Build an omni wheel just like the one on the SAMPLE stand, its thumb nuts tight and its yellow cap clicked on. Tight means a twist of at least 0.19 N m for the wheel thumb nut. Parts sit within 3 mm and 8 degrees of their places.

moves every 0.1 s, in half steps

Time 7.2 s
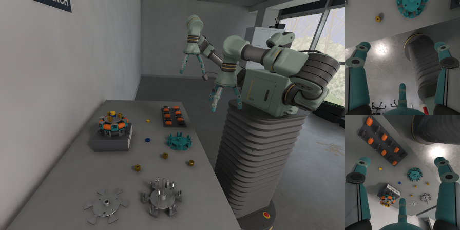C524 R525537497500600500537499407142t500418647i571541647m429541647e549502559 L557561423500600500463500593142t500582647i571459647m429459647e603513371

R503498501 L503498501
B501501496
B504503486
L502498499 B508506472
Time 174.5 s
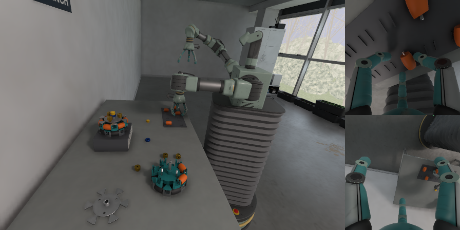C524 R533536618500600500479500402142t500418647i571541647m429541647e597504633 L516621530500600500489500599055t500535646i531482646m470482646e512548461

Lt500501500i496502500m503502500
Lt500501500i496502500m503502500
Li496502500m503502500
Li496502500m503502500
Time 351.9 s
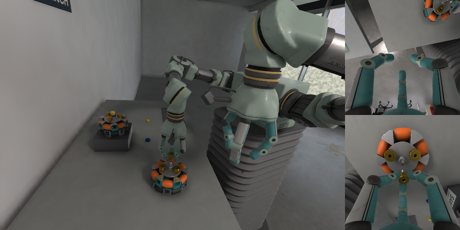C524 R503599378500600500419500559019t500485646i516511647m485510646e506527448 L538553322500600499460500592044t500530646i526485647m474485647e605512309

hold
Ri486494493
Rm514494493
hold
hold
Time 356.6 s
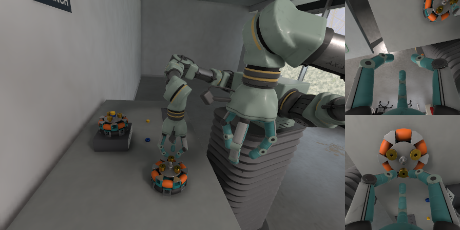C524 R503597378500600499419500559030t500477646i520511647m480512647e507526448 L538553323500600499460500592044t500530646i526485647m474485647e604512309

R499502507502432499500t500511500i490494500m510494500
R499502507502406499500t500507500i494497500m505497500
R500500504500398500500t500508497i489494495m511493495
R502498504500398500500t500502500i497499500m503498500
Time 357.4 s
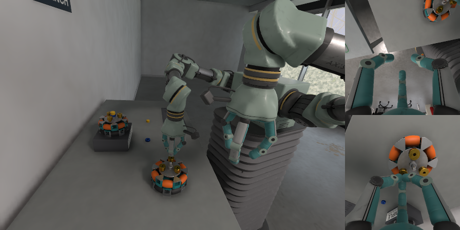C524 R503598379500600500410500457000t500492644i506503643m494503643e507525448 L538553323500600499460500592044t500530646i526485647m474485647e604512309

R502512504500402500500t500495502i504502502m497503502
R501518502500430500500t500499500i500500501m501500500
R501518502500472500500t500499501i501501501m499501501
R502512504500538500500t500505498i494497497m506496497
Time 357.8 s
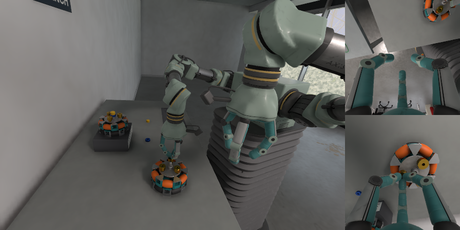C524 R503600379500600500437500423003t500489645i508504645m493504645e507526447 L538553323500600499460500592044t500530646i526485647m474485647e604512309

R502506504500596500500t500510495i487493492m512493492
R502504504500634500500t500509496i489495494m510494494
R502504504500648500500i491496495
R501502502500650500500t500506497i492497496m508496496
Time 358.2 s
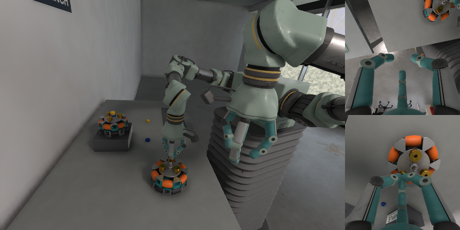C524 R503601379500600500406500465000t500491645i506502644m495502644e507527447 L538552323500600499460500592044t500530646i526485647m474485647e604512309

R499502503498652501500i493497496m507497496
R499502503498652501500t500505498i494498497m506497497
R500502504500652500500t500504498m505498497
R500502504500652500500i495499498e495522498
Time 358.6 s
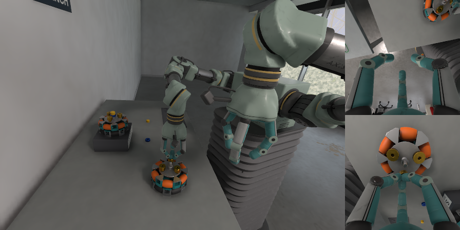C524 R504601378500600500419500559000t500491645i507502644m495502644e506528448 L538553323500600499460500592044t500530646i526485647m474485647e604512309

R500502504500652500500m504498498
R498502505501652502500t500503498i496499498
R498504505501652502500m504499498
R499504507500652500500
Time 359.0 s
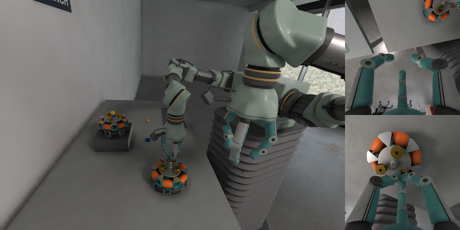C524 R503601378500600500495500600000t500490645i507502644m494502644e505530448 L538553322500600499460500592044t500530646i526485647m474485647e604512309

R499504507500652500500t500506497i494499497m506498497
R499502507500652500500t500507497i492498496m507497496
R502502508502652499500t500508496i491497495m508497495
R502502508502652499500
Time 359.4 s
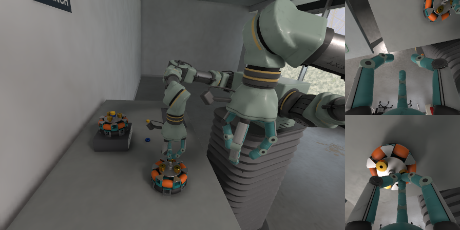C524 R503601378500600499574500567000t500490645i506502644m494502644e505532449 L538553322500600499460500592044t500530646i526485647m474485647e604512309

R503502507500652500500
R503502507500654500500i492497496
R505502506500652500500
R504502505501652497500i492497495
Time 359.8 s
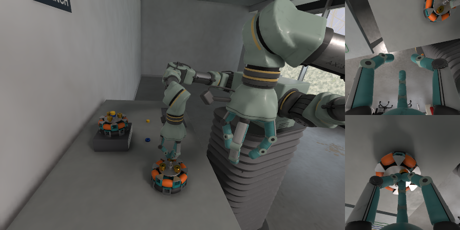C524 R503601378499600499600501496000t500490645i506501644m495502643e504534449 L537553323500600499460500592044t500530646i526485647m474485647e604512309

R504502505501652497500
R506502504499652498500
R505502502500652500500e497534499
R505502502500652500500t500508496i491497495m509496495
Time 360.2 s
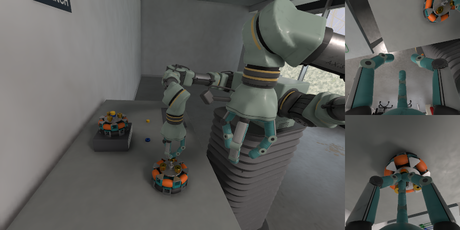C524 R503601379500600500551500414000t500490645i507502643m495502643e503538449 L538552323500600499460501592044t500530646i526485647m474485647e605512309

R503502501500644500500
R503502501500602500500i490497495
R502502499498554501500
hold
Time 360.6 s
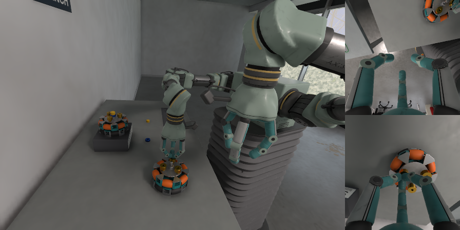C524 R503601379500600501488501401000t500490645i507501644m495502643e503541449 L538552323500600499460500592044t500530646i526485647m474485647e604512309

Ri491497495
Rm508497495
R502500499499502498500t500507497i491498496
R502492499t500504498i496500498m503499498
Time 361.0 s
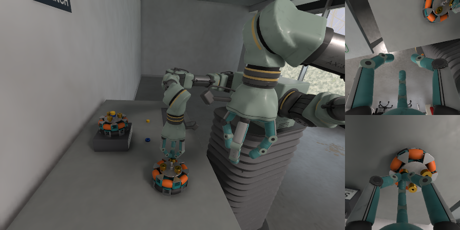C524 R503601379500600501486501401000t500490645i507501644m495502643e503541449 L538552323500600499460501592044t500530646i526485647m474485647e604512309

R502482499t500496500i504505501m495504501
R502480499t500492502i509508503m490507503
Rt500491502i509507503m490507503
R503494505t500494501
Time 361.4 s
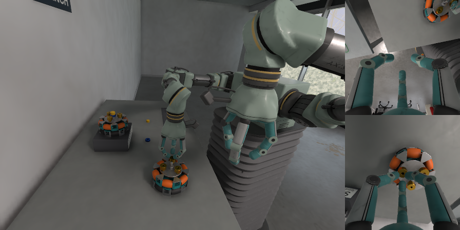C524 R503599378501600500486500401018t500482647i514508646m486508646e503540449 L538553322500600499460500592044t500530646i526485647m474485647e605512309

L503496505
hold
hold
hold
R506498504499500503500t500504500i495497500m504498500
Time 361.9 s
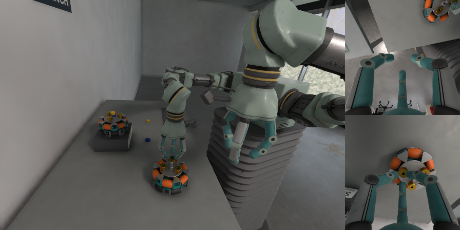C524 R503599379501600500486500401021t500481646i516509647m484509647e503540449 L538553323500600499460500592044t500530646i526485647m474485647e605512309

R511498504499492503500
R511498504499450503500t500504501m505497500
R505498502500404500500t500504501i497498500m504498500
R501498502500368500500t500501500i498499499m502499499
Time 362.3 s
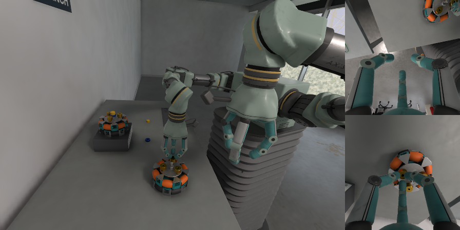C524 R504599379499600500500500400012t500485647i511507647m488507647e503539449 L538553323500600499460500592044t500530646i526485647m474485647e605512309

R501498502502356499500t500506497i491495496m508495496
R502498504500352500500t500502500i499500500m501499500
R502496504500350500500
R502496504500350500500
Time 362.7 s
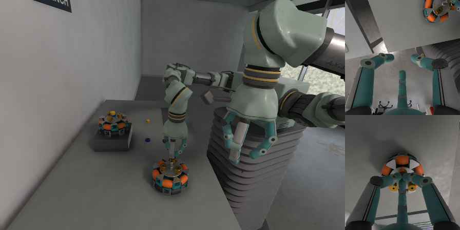C524 R504600378500600500582500443004t500489647i508505646m491505646e504535449 L538553323500600499460500592044t500530646i526485647m474485647e605512309

R502498504501350502500
R502498504501352502500i501500500
R502498504501352502500
R502496504502352499500
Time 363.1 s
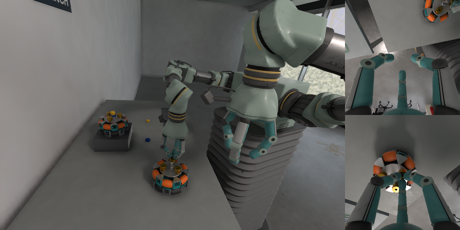C524 R504600379499600500596501527006t500489647i510506647m490505647e505532449 L538553323500600499460500592044t500530646i526485647m474485647e605512309

R501496502502350499500
R501496502502350499500
R502498504500350500500
R502498504500350500500
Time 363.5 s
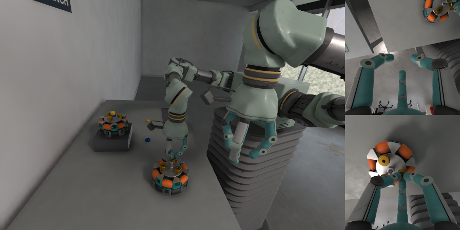C524 R504599378500600500539500592006t500489647i510505646m490505647e506529448 L538553323500600499460500592044t500530646i526485647m474485647e605512309

R502498504500352500500
R502498504500352500500
R502496504500352500500
R502498504500350500500
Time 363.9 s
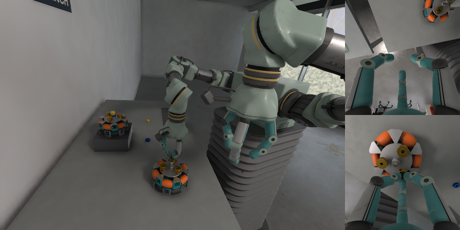C524 R504600379500600500454500589006t500489647i510505646m490505647e506527448 L538553323500600499460500592044t500530646i526485647m474485647e605512309

R501496502500350500500
R501498502500350500500
R502498504501352502500
R502498504501352502500
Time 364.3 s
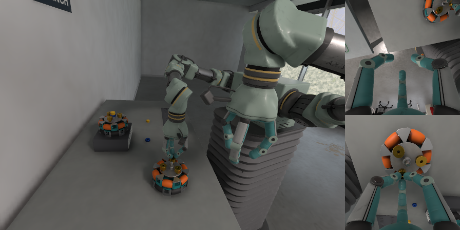C524 R504600378500600500402500520006t500489647i510505646m490505647e507526448 L538553323500600499460500592044t500530646i526485647m474485647e605512309

R502498504502350499500
R502500504502350499500
R502504504502358499500
R502508504500400500500
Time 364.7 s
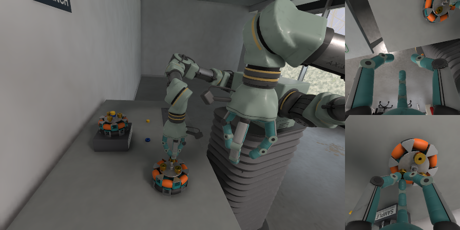C524 R504600379500600500422500438006t500489647i510505646m490505647e507525448 L538553323500600499460500592044t500530646i526485647m474485647e605512309

R501512502500456500500
R501510502500534500500
R502508504500594500500
R502508504500634500500m500502501e495524498
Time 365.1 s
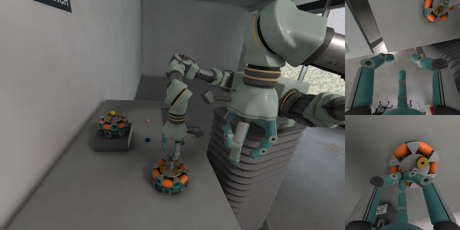C524 R504601378499600500422499438006t500489647i510504646m491505646e507525447 L538552323500600499460500592044t500530646i526485647m474485647e604512309

R502508504498648501500t500500499i500502501e494522501
R502508504497652499500m499501501
R502508504497652499500i500503501
R502508504499652498500
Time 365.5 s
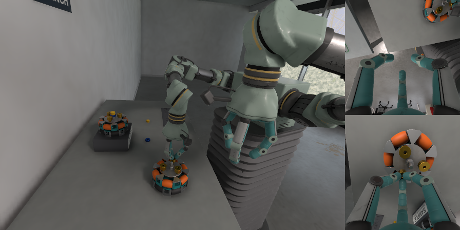C524 R504601378499600499402499519006t500488646i510504646m491505646e506527448 L538552323500600499460500592044t500530646i526485647m474485647e604512309

R502508504499652498500
R502508504500652500500i500504501m498501501
R502508504500652500500i500504502m498501502
R502508504500652500500
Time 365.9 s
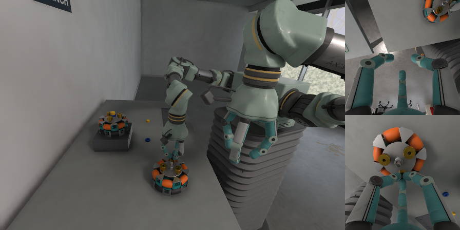C524 R504601378499600500443500582006t500488646i509504646m491506646e506529448 L538553323500600499460500592044t500530646i526485647m474485647e604512309

R500508504497652499500i501505502m498501502
R500508504498652501500
R500508504498652501500
R502508504500652500500m497500502
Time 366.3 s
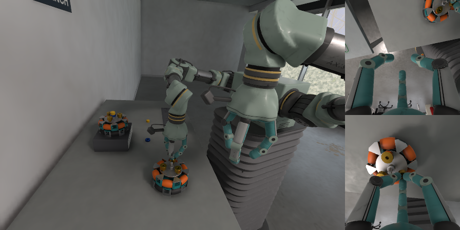C524 R504601378499600500538501592006t500488646i509505646m491506646e505530448 L538552323500600499460500592044t500530646i526485647m474485647e604512309

R502508504499652498500
R502508504499652498500i502504502e495530498
R502508504500652500500e495534498
R502508504500652500500e496530500
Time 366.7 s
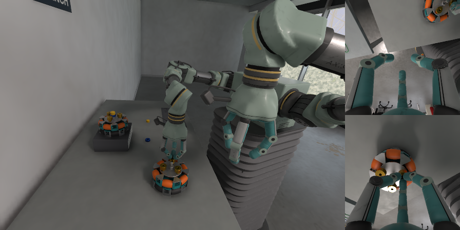C524 R504601378500600500596500529006t500488646i509505647m491506647e504533449 L538552323500600499460500592044t500530646i526485647m474485647e604512309

R502508504500652500500e496532500
R502508504498652501500m496500501e496528500
R502508504500652500500i503505501
R502508504500652500500m495500501
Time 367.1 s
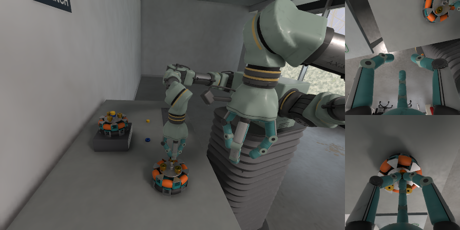C524 R504601379499600500583500444006t500488646i509505646m491506646e504537449 L538552323500600499460500592044t500530646i526485647m474485647e604512309

R502508504500652500500i503505502
R502508504498652501500m495499502
R502506504498644501500
R500506504499604498500i503505503
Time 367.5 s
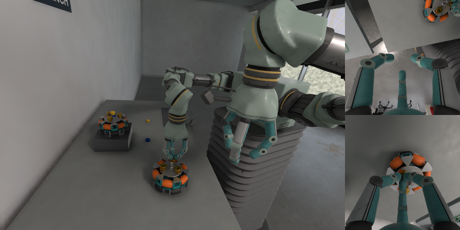C524 R505601379499600500510500400006t500488646i509505646m491506646e503541449 L538552323500600499460500592044t500530646i526485647m474485647e604512309

R499506503499556498500i504505503
Ri502503501m498499501
Ri503503502m497500502
hold
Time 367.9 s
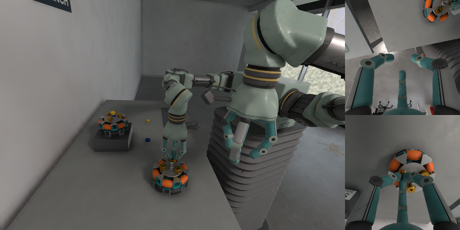C524 R504601378500600499486499401006t500488646i509505646m491505646e503542449 L538552323500600499460500592044t500530646i526485647m474485647e604512309

hold
R502498504t500501500
R502490504500494500500
R502488504501452502500m496500502
R502490504501404502500
R502494504501368502500i499499499m501500499
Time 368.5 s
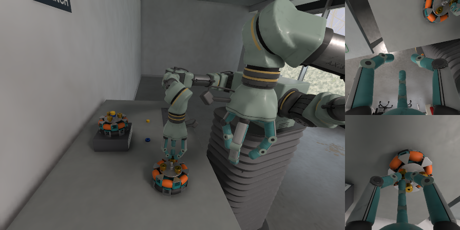C524 R504600378499600500510500400009t500489646i511508648m488505648e503540449 L537553323500600499460500592044t500530646i526485647m474485647e604512309

R502496504502356499500i499498499m502500499
R502496504502352499500
R501498502502352499500i499498499
R502498504500352500500
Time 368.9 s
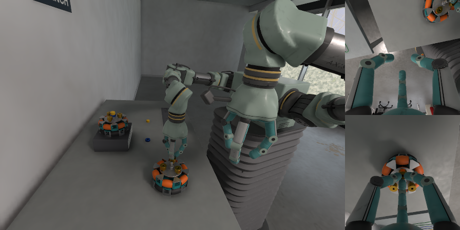C524 R504600379500600500582500443007t500489646i511506647m490505647e504535449 L538552323500600499460500592044t500530646i526485647m474485647e605512309

R502498504500352500500i499499500
R502496504500350500500
R502496504501350502500
R502496504501350502500
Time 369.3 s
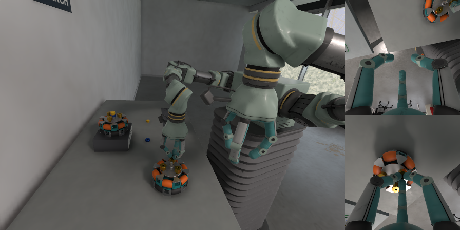C524 R504600379500600500596500527007t500489646i510506647m490505647e505532449 L538553323500600499460500592044t500530646i526485647m474485647e605512309

R502498504501352502500
R501498502502352499500
R502498504502350499500
R501496502500350500500
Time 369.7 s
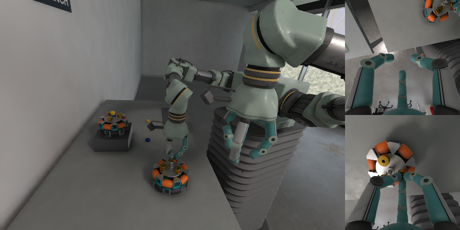C524 R504600379500600500550500587007t500489646i510505647m490505647e505529448 L538553323500600499460500592044t500530646i526485647m474485647e605512309

R502496504500350500500
R502498504500352500500
R502498504502352499500
R502498504500350500500
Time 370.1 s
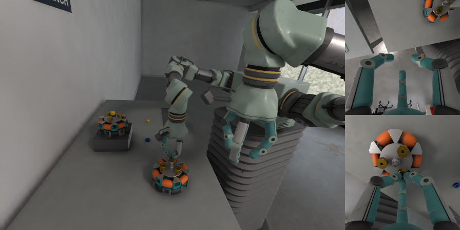C524 R504600379500600500454500589007t500489646i510505647m490505647e506527448 L538553323500600499460500592044t500530646i526485647m474485647e605512309

R501496502500350500500
R502498504500350500500
R500498504501352502500
R502498504500352500500
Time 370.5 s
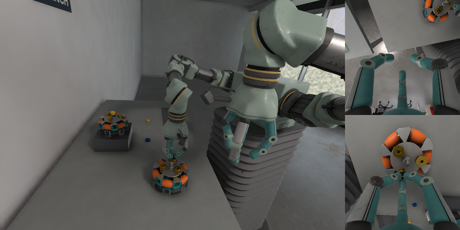C524 R504600379499600500402500520007t500489646i510505647m490505647e507526448 L538553323500600499460500592044t500530646i526485647m474485647e605512309

R502498504502350499500
R502500504502350499500
R501504502501358502500
R501508502500400500500
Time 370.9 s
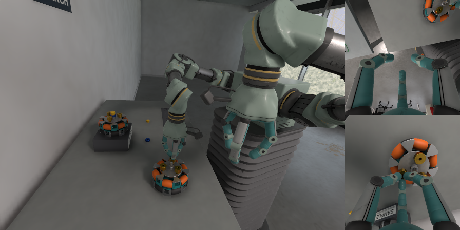C524 R504600379500600500422500438007t500489646i510505647m490505647e507525448 L538553323500600499460500592044t500530646i526485647m474485647e605512309

R502512504500456500500
R502510504500534500500e496524495
R502510504500594500500m501501500e495526498
R502510504499634498500e496520497
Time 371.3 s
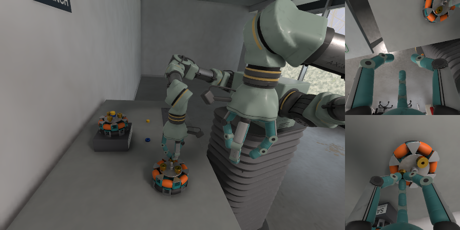C524 R504601378499600500422499438006t500489646i509504646m490505647e507526448 L538552323500600499460500592044t500530646i526485647m474485647e604512309

R502510504499648498500e496518497
R502510504499652498500i500502500m500501500
R502510504500652500500
R502510504500652500500t500499501
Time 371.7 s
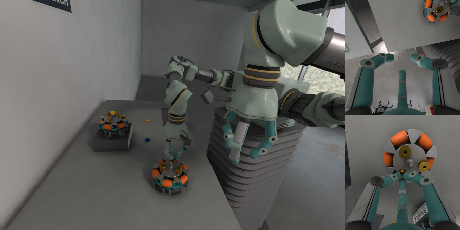C524 R504601379500600500402500519006t500489646i510505646m490506646e506528448 L538552323500600499460501592044t500530646i526485647m474485647e604512309

R502508504500652500500
R502508504498652501500i500502501
R499508503498652501500
R499508503498652501500
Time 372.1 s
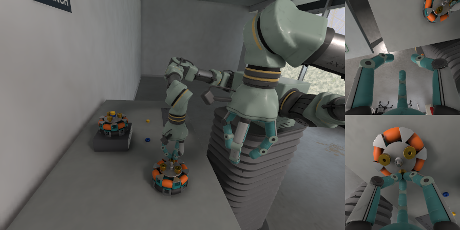C524 R505601378499600500453500588006t500490646i509505646m490506646e506529448 L538553323500600499460500592044t500530646i526485647m474485647e604512309

R500508504500652500500t500498501m500499501
R500508504500652500500i501502501
R500510504500652500500t500497501
R500510504498652501500
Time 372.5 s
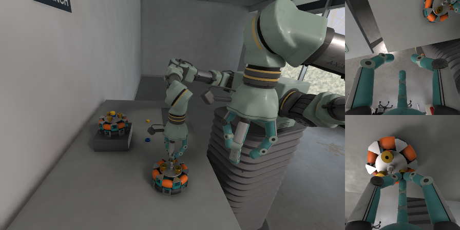C524 R505601378500600500538500592006t500489646i509505646m491506646e505531448 L538552323500600499460500592044t500530646i526485647m474485647e604512309

R500510504498652501500
R500510504498652501500
R497510504500652500500i501503501m499500501e496530497
R498510505499652498500t500498501e495534498
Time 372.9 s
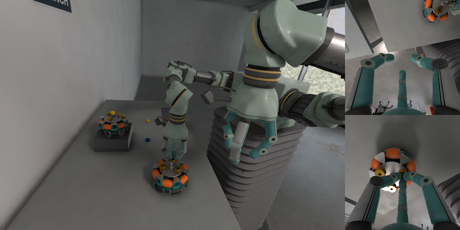C524 R505601378499600499596501529006t500489646i509505646m491506646e504533449 L538552323500600499460500592044t500530646i526485647m474485647e604512309

R498510505499652498500e495536498
R500510504500652500500e496536500
R500510504500652500500i501503501m498499501e496534497
R500510504500654500500e497532499
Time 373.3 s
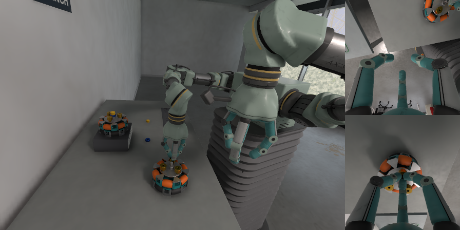C524 R504601378499600499583500444006t500489646i510505646m491506646e503538449 L538552323500600499460500592044t500530646i526485647m474485647e604512309

R500508504500654500500t500498502
R501508506499652498500
R502508504499644498500i501503502
R502510504499602498500m497499501
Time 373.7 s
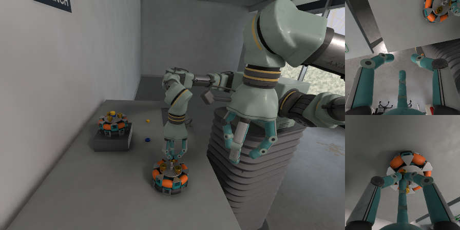C524 R504601379499600500510500400006t500490647i510506647m491505647e503541449 L538553323500600499460500592044t500530646i526485647m474485647e604512309

R504510503500556500500
Rt500497501
R502510504
R502510504i502502501
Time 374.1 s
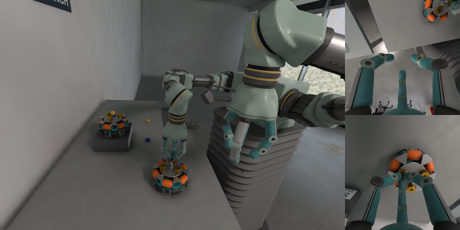C524 R504601378499600500486500401006t500489647i509506647m490504647e503543449 L538552323500600499460500592044t500530646i526485647m474485647e604512309

R502508504m499501500
R502500504
R503490505500494500500m499502500
R502488504500452500500m500501500
R502488504500404500500t500499500i502501501
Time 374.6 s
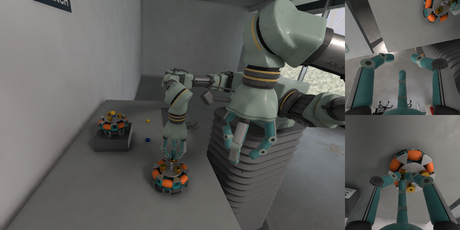C524 R504600379499600500493500400010t500487648i510508647m489506647e503542449 L537553322500600499460500592044t500530646i526485647m474485647e604512309

R502492504500368500500t500501499i500499499m501500500
R504496503502356499500t500502499i499498499
R502498504502352499500
R502498504503352501500
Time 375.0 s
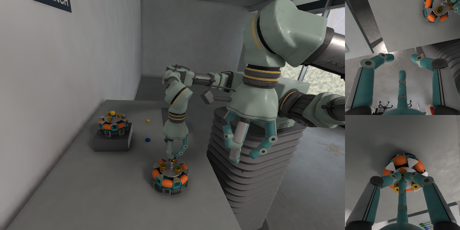C524 R505600379500600500567500426008t500488647i510506647m490506647e504537449 L538552323500600499460500592044t500530646i526485647m474485647e605512309

R502498504500350500500
R502496504500350500500
R502498504500352500500
R502496504500352500500
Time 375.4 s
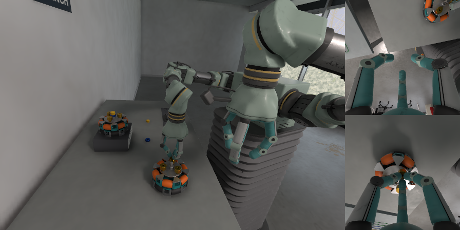C524 R504600379500600500600500506007t500489647i510506647m490506647e504533449 L538553323500600499460500592044t500530646i526485647m474485647e605512309

R502498504500352500500
R502498504500350500500
R501498502500350500500
R501496502501350502500
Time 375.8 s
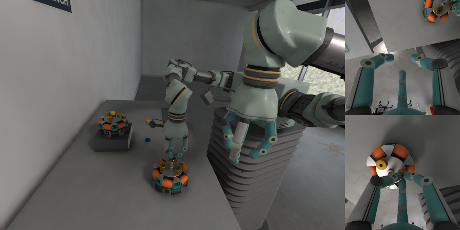C524 R504600379500600500559500581007t500489647i510506647m490506647e505530449 L538553323500600499460500592044t500530646i526485647m474485647e605512309

R502498504501352502500
R502496504500352500500
R502498504502352499500
R501496502502350499500
